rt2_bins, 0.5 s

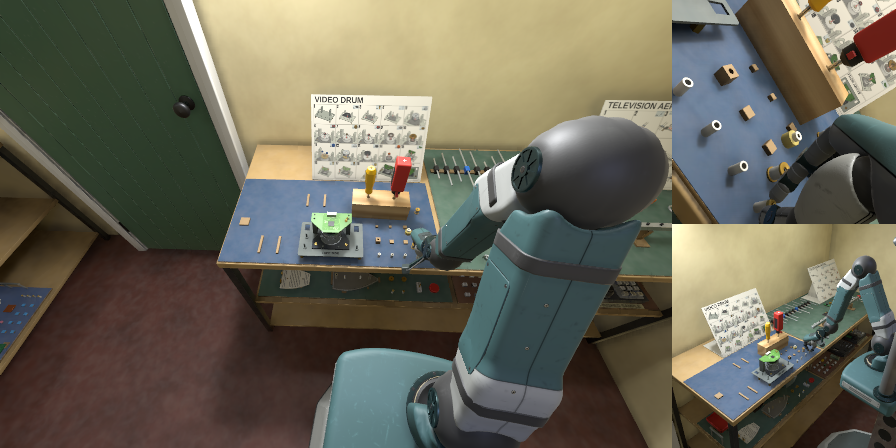R 469 11 26, 7 -19 -98, 96 28 2, 0, tips 15 37 123, 16 57 125, 6 44 68. Base. Head 10 53. Camera 13 186 729, 59 11 -80, 18 -98 0

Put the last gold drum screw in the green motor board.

0 128 128 134 128 128 128 255 128 128 128 128 128 128 128 128 128 128 128 128 128 128
